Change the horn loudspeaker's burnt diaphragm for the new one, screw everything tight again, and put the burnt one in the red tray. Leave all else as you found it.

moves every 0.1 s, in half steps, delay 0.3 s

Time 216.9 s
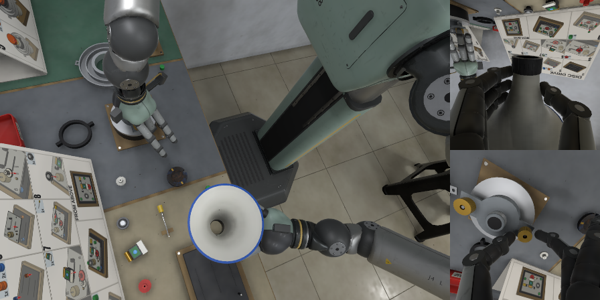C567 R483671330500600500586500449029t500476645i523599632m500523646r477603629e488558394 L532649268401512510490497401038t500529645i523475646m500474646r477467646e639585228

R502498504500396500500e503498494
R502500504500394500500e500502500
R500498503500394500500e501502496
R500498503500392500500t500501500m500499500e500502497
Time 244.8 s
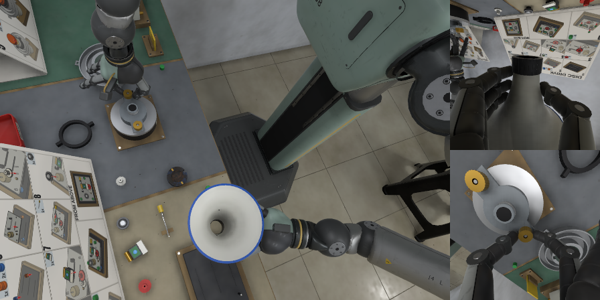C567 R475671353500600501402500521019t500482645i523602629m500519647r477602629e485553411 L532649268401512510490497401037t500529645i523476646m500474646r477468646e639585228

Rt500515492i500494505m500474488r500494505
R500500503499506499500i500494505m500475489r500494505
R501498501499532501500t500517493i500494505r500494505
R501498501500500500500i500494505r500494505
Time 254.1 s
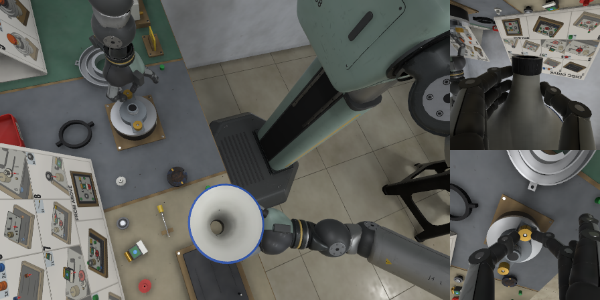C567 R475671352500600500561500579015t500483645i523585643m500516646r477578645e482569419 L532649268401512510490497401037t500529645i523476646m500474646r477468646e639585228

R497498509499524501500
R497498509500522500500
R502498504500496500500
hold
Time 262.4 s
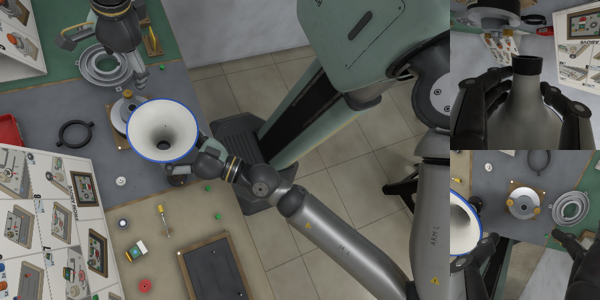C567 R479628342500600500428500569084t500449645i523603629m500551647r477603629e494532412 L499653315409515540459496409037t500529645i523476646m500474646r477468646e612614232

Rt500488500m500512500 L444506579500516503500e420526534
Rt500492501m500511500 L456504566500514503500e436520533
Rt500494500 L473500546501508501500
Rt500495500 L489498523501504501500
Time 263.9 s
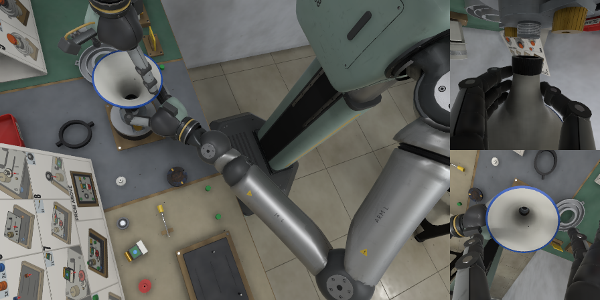C567 R479627342500600500421500562126t500424645i523603629m500574647r477603629e496531412 L479655342417511555444497417037t500529645i523476646m500474646r477468646e586628244

Rt500498499m500502499
Rt500491495m500509496
Rt500482488m500519489
Rt500477482m500524484
Rt500480483m500520485
Rm500512491
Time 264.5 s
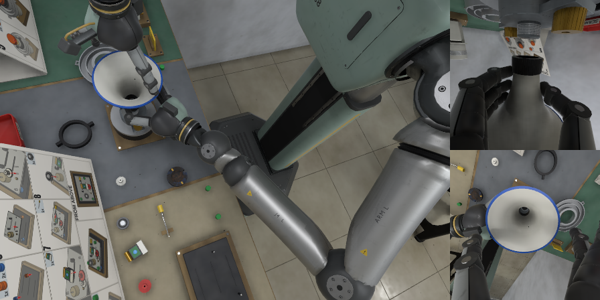C567 R479627342500600500421500562126t500420643i523603629m500579645r477603629e496531411 L479655342417511555444497417037t500529645i523476646m500474646r477468646e586628244

hold
hold
hold
L501500501
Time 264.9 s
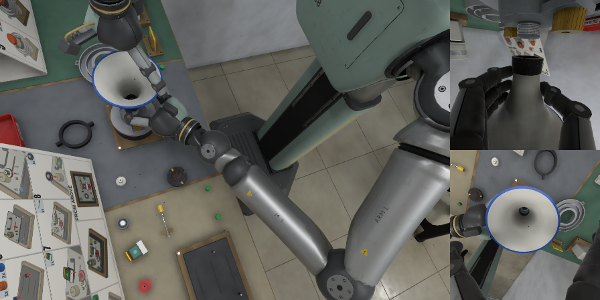C567 R479627342500600500421500562126t500400627i523603629m500601629r477603629e496531411 L479655342417511555444497417037t500529645i523476646m500474646r477468646e586628244

L500504503499500499500
L500510503
L499510501500500497500
L499510501
L499508501500500497500
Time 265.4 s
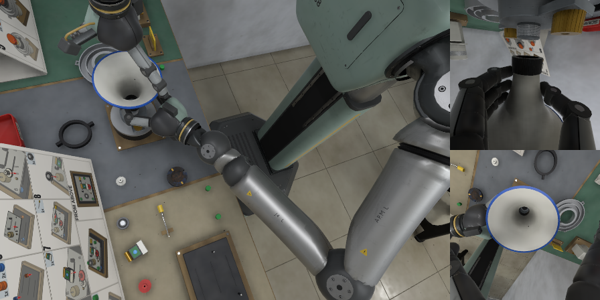C567 R479627342500600500421500562126t500398625i523603629m500602629r477603629e496531412 L479655342417512555444497417037t500529645i523476646m500474646r477468646e585628245

L501510501
L501508501
L501510501
L501510501
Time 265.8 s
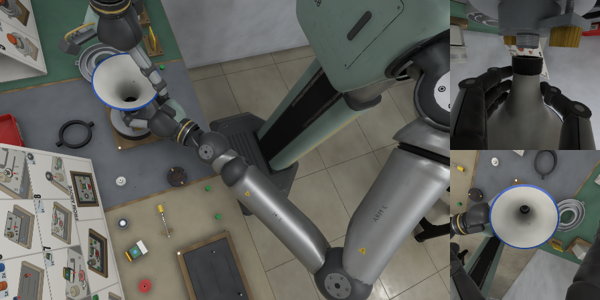C567 R479627342500600500421500562126t500398625i523603629m500602629r477603629e496531412 L479658342418513555444498417037t500529645i523476646m500474646r477468646e585629245

L501510501
L501508501
L500508500
L500508500
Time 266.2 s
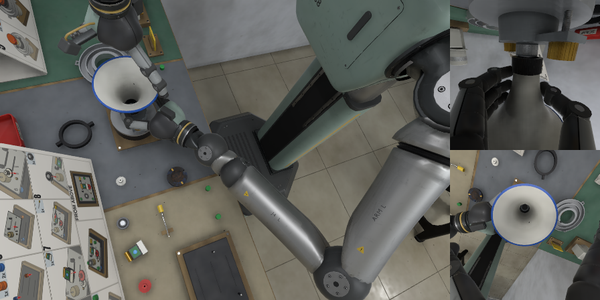C567 R479627342500600500421500562126t500398625i523603629m500602629r477603629e496531412 L479660342418514555444498417037t500529645i523476646m500474646r477468646e585630246

L501508501
L501508501
L500504500
L501498501
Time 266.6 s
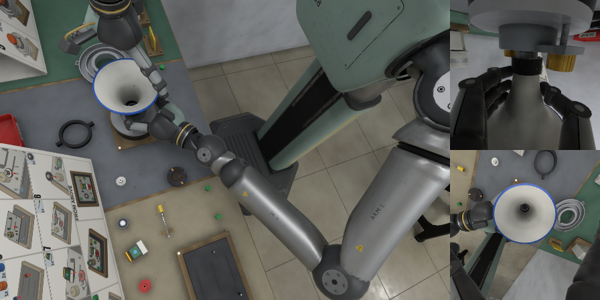C567 R479627342500600500421500562126t500398625i523603629m500602629r477603629e496531412 L479662342418514555444498417037t500529645i523475646m500474646r477468646e585630246

L500498500
hold
hold
hold
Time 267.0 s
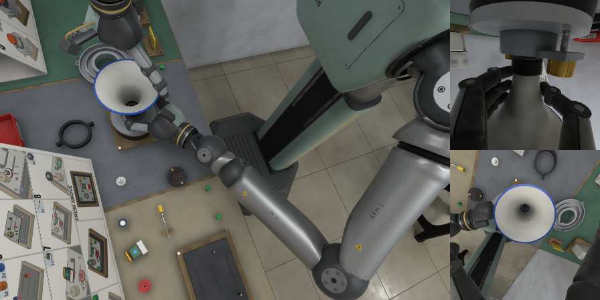C567 R479627342500600500421500562126t500398625i523603629m500602629r477603629e496531411 L479663342418514555444498417037t500529645i523475646m500474646r477468646e585631247

hold
Rt500501502i500497501m500498501r500498501 L500498500501500499500t500493499i500503500m500505499r500504500
Rt500505505i500493504m500494504r500494504 Lt500498500i500501500m500502500r500501500
Rt500509508i500490505m500491505r500490505 Lt500501500i500499500m500499500r500499500
Rt500511509i500490506m500489507r500489506 L500498500
Rt500512510i500489507m500489508r500490506 Lt500501500i500499500
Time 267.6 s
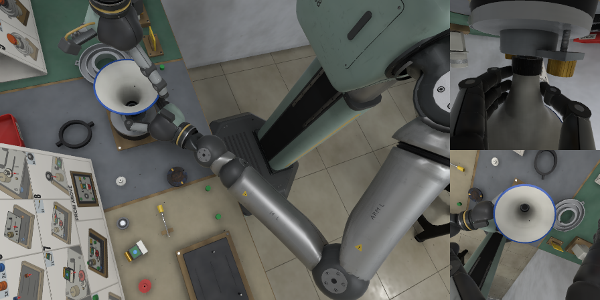C567 R479627342500600500421500562126t500398625i523600630m500601630r477601630e496531411 L479663342418514555444499417038t500529645i523475646m500474646r477467646e585631247

Rt500507506i500495504m500494505 L503498497t500501500i500499500m500499500r500499500
Rt500505504i500495503m500496502r500495503 L520494488t500503500i500497500m500497500r500497500
Rt500503502i500499501m500496502r500499501 L542492474t500507500i500491500m500492500r500493500
Rt500506504i500497502m500495503r500498502 L571488454t500511500i500485500m500488500r500490500
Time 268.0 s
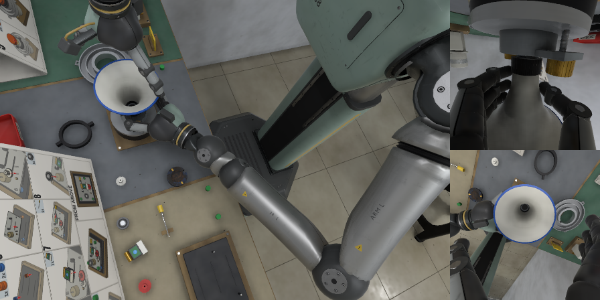C567 R479627342500600500421500562126t500409635i523588638m500589638r477589637e496531411 L479663342418514555444499417041t500530645i523474646m500472646r477465646e585631247

R504500501t500503502i500499501m500499501r500500501 L592486441500500500500t500513500i500486500m500487500r500487500
R504518501500498500500i500498502m500499501r500498502 L599486437m500491500r500492500
R501538501500496500500i500499501r500498501 L595486441r500498500
R500556503500494500500 L573486456m500499500r500503500
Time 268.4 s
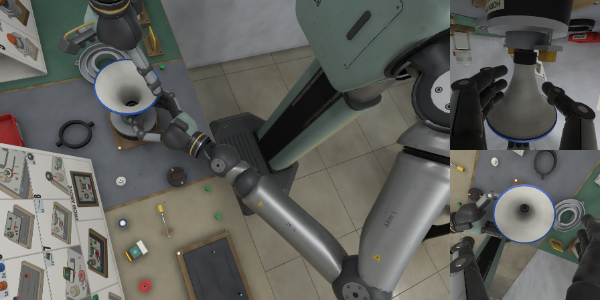C567 R479627342500600500421500562126t500414639i523585640m500584641r477586639e496531412 L489662334418514555444499417058t500537645i523463647m500462647r477457647e593627242

R500562503500494500500 L549488469r500504500
R500560503500494500500 L524494487
R500552503499496501500 Lr500503500
R500540503 L503498503499500501500
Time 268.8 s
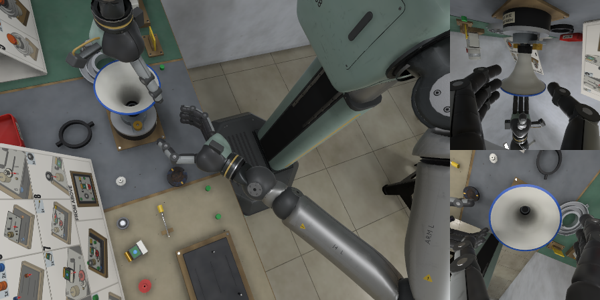C567 R479636342500600501419500559126t500415639i523585641m500584641r477584641e493535410 L507659322418515555444499417071t500545645i523457647m500456647r477452647e611617233

R502528504
R503514503
R503504503
hold
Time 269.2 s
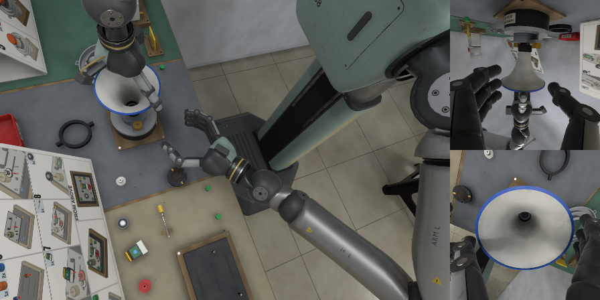C567 R478647342500600501418500557126t500415639i523584641m500584641r477584641e490541408 L509658321418514555444498417071t500545645i523457647m500456647r477455647e614614232

Rt500503502i500496502m500497502r500498502
Rt500506504i500493504m500494504r500494504 L500498503
Rt500506504m500494504
Rt500507504i500495503m500493504r500492504
Rt500507503i500495503m500492503r500493503
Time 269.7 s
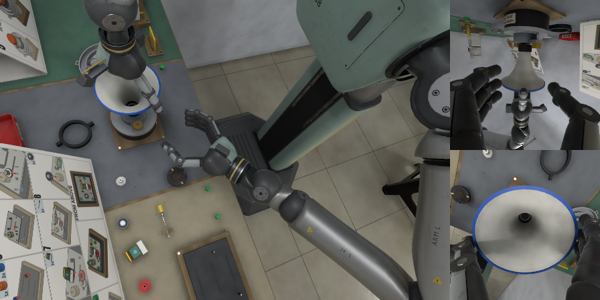C567 R479648342500600500418500557126t500416640i523583642m500583642r477583642e490542408 L509658321418514555444498417071t500545645i523457647m500456647r477456647e615614232

Rt500501500i500495502m500497501r500493502
Ri500494502
Ri500497500m500499500r500495500
Rt500504502i500501500m500497501r500499501
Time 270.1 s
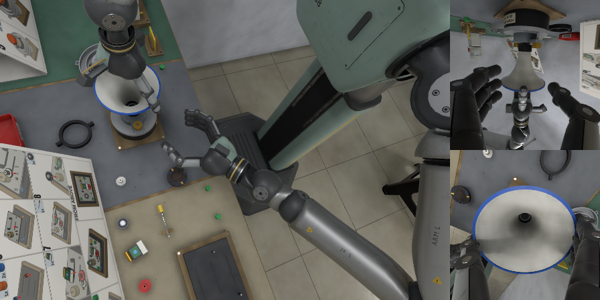C567 R479648342500600500418500557126t500421643i523576646m500577645r477575646e490542408 L509658321418514555444498417071t500545645i523457647m500456647r477456647e614614232

Rt500510504i500499501m500495502r500498501
Rt500516506i500494502m500492503r500495502
R501498501500506500500i500492503r500493502 L503498500
R500500503500542500500t500515505i500490503m500489504r500491502 L508496483500496500500
R500500503500582500500i500491503 L516494463499492499500
R500500503500602500500 L527490443499490499500
R501500501500606500500i500493503e492522503 L532484428500486500500
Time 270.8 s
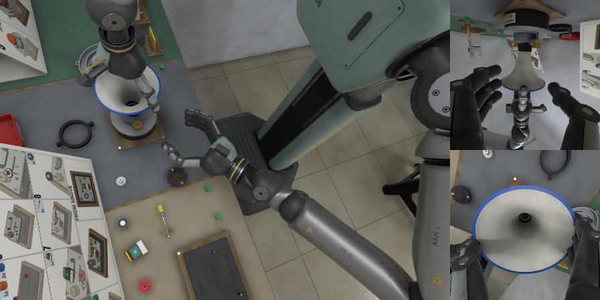C567 R479648342500600500419500558126t500423644i523573646m500576645r477571647e490542408 L509658321418514555444498417071t500545645i523457647m500456647r477456647e615614232

R501500501500606500500 L534482424499484501500
R500502500500604500500 L534484424499484501500
R501502501500606500500 L535484423499486501500
R500500503500604500500e498504496 L535486423499486501500
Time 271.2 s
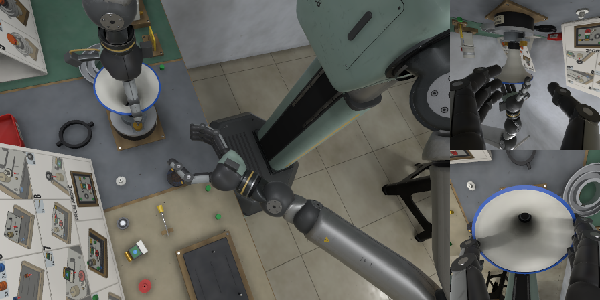C567 R479648342501600500474500597126t500423644i523573647m500575646r477570647e488547410 L514656309414515548451498413071t500545645i523457647m500456647r477456647e623606229

R500502503500604500500 L535486423500484503500
R501502501500604500500e498506496 L535486423500484503500
R500500503500604500500e503496494 L535486423500484503500
R500500503500604500500 L535484426502484504500
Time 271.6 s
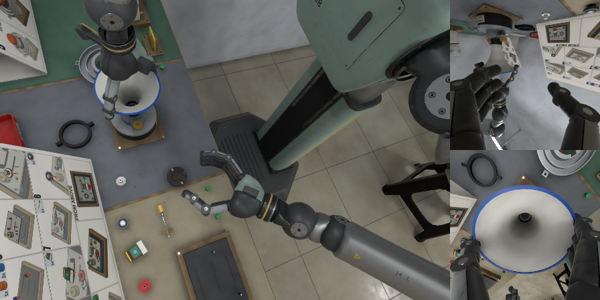C567 R479648342500600500550500586126t500423644i523573647m500576645r477570646e486550411 L521653291409515538461497408071t500545645i523457647m500456647r477456647e633594228

R503500503500604500500e501498496 L530486440502488504500
R502500504500604500500e501498496 L519490457500492503500
R503500503500604500500e499504499 L511494477
R503500503500604500500e500500497
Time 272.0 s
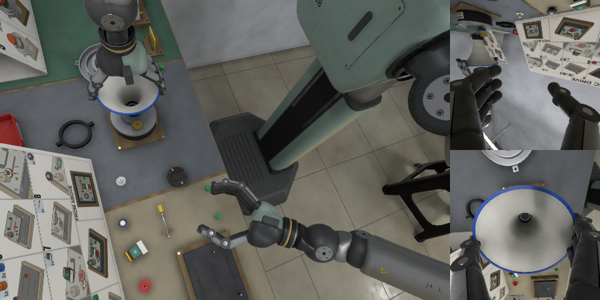C567 R479648342500600500597500526126t500423644i523573647m500576645r477570647e486551411 L529650274405513527472497404071t500545645i523457647m500456647r477456647e639583228

R503502503500606500500
R503502503500606500500e501496496
R502502504500604500500
R502502504500604500500e500504497
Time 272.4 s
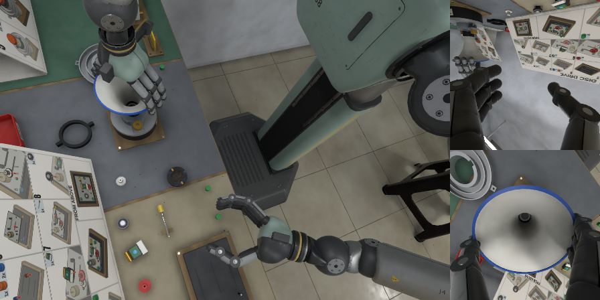C567 R479648342500600500587500451126t500423644i523573647m500575646r477570647e486550411 L531649267404512524475497403071t500545645i523457647m500456647r477456647e641580228

R502502504500606500500e501498496
R503502503501604501500
R503502503501604501500e501498496
R502502504499604501500e501498499
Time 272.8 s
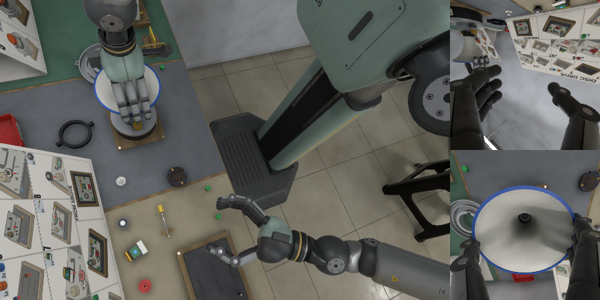C567 R479648342500600500526500403126t500423644i523573647m500575646r477570647e486551411 L531649268404512524475497403071t500545645i523457647m500456647r477456647e641580228

R503500503500604500500
R503500503500596500500t500511505i500495502m500493503r500495502
R503502503500560500500t500504502i500498501m500498501r500498501
Rt500499500i500501500m500501500r500500501
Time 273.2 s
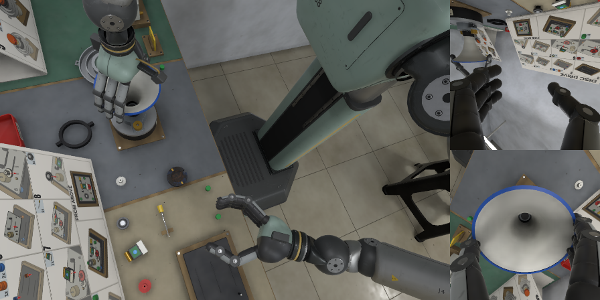C567 R478648342500600500450500414126t500423644i523573647m500575646r477570647e487550411 L531649268404512524475497403071t500545645i523457647m500456647r477456647e641580228

Rr500501500
Rm500500499
R503500503500496500500t500499500i500500499m500500499
R501500501500490500500t500498499i500502498m500502498r500502500e503492494
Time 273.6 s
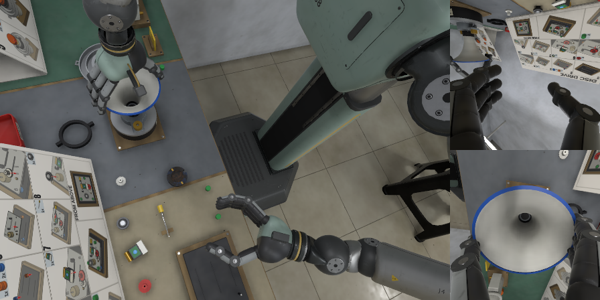C567 R479648342500600500417500445126t500421643i523575646m500577645r477571646e485554411 L531649268404512524475497403071t500545645i523457647m500456647r477456647e641580228

R501500501500454500500t500495496i500507495m500507495r500508497e505484491
R500498503500416500500t500493494i500509494m500509494r500513493
R500498503500400500500t500495496i500506496m500507496r500512493
R501498501500396500500t500498499i500503499m500503499r500505497e508478491
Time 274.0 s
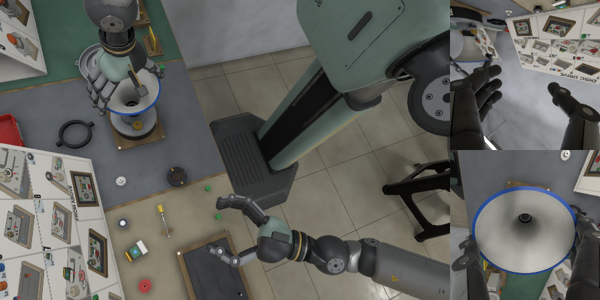C567 R479649342500600501421500439126t500419642i523576645m500579643r477574646e486553411 L531649268404512524475497403071t500545645i523457647m500456647r477456647e641580228

R503498503500396500500m500499501
R500496503500396500500m500497502r500498501
R500498503500396500500e511476491
R500498503499396499500
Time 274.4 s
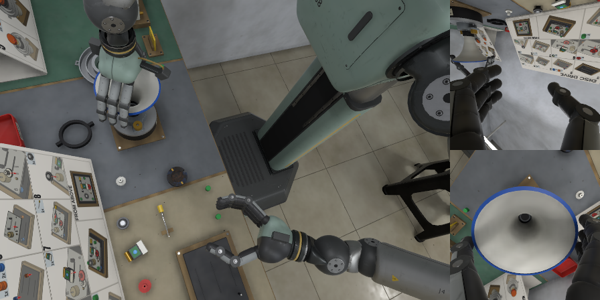C567 R479649342500600501484500401126t500414638i523584641m500586639r477585640e487549410 L531649268404512524475497403071t500545645i523457647m500456647r477456647e641580228

R501498501500398500500
R501498501500396500500e514474486
R500498503500394500500
R502498504500394500500
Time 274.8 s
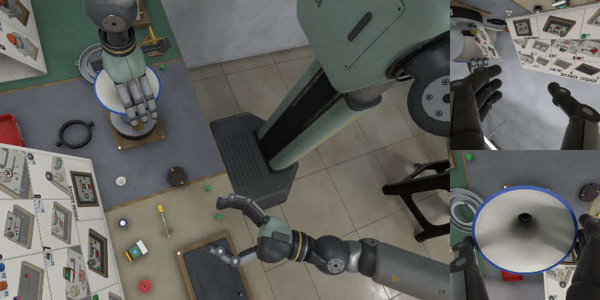C567 R479648342500600500557500418126t500415639i523584641m500584641r477584641e489544409 L531649268404512524475497403071t500545645i523457647m500456647r477456647e641580228

R503500503500398500500e504492493
R500500503500398500500
R500498503499394499500e499504499
R501498501500394500500
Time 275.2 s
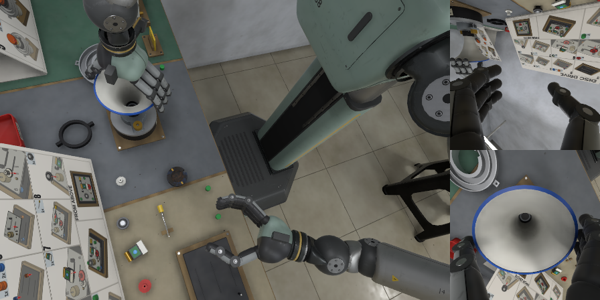C567 R479648342500600500598500483126t500415639i523584641m500584641r477584641e492538406 L531649268404512524475497403071t500545645i523457647m500456647r477456647e641580228

R501500501500398500500e500502497
R501496501500396500500
R503498503500394500500e499502499
R503498503500396500500
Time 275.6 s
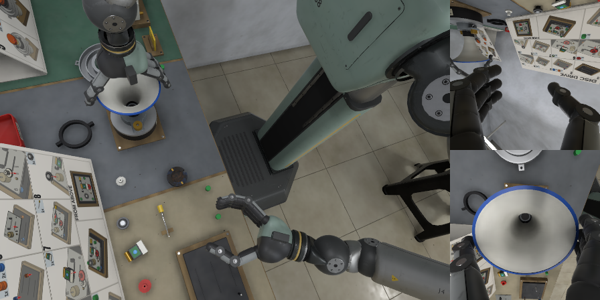C567 R478648342500600500582500557126t500415639i523584641m500584641r477584641e493538406 L531649268404512524475497403071t500545645i523457647m500456647r477456647e641580228

R502500504500396500500e497506500
R500498503500396500500
R501500501499396499500e499504499
R501498501500396500500t500502501i500497502r500498501e499504499
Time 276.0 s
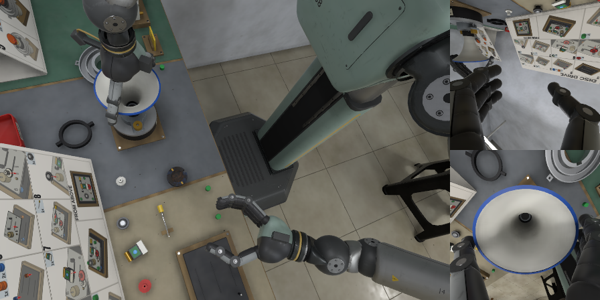C567 R479648342500600501519499598126t500415639i523584641m500584641r477584641e493537405 L531649268404512524475497403071t500545645i523457647m500456647r477456647e641580228

R501500501500396500500t500505503i500494504m500496503r500495503e494510500
R500498503500402500500i500493504
R502500504500438500500t500504503i500493504m500496503r500496503
R503498503500478500500t500504502i500493502m500495503r500496502
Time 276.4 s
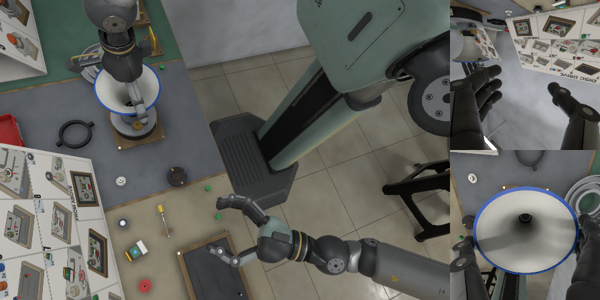C567 R479648341500600501444500583126t500415639i523583642m500583641r477583641e493537405 L531649268404512524475497403071t500545645i523457647m500456647r477456647e641580229

Rt500504502i500493501m500494503r500495502
Rt500500499m500499501r500495503
R501500501500508500500t500499499i500500501m500499500r500497502
R501500501500544500500r500497501
